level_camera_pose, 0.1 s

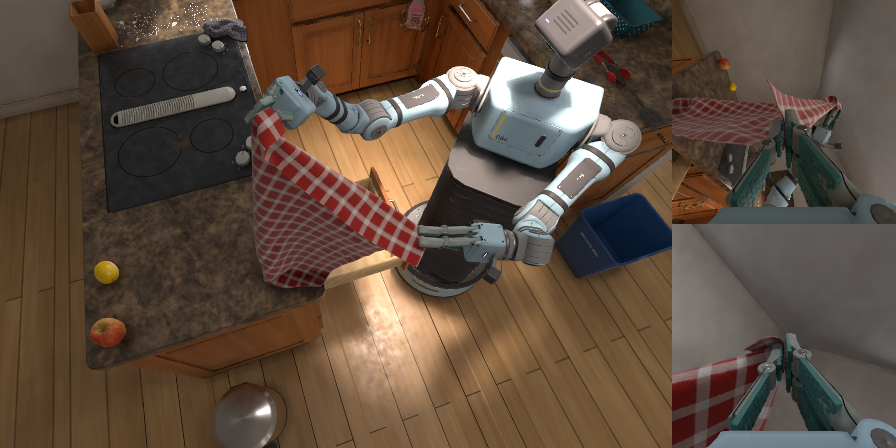R -119 447 414, -27 -57 -77, -67 -46 58, 2. L 181 681 302, -99 -9 5, 9 -99 8, 2. Camera 1970, 0 90 44, 100 0 0
R470612354473443423433454558002 L545670326401491505509401508002

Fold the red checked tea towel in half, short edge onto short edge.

R470612353473442423433454558000 L545671326401491505509401508000
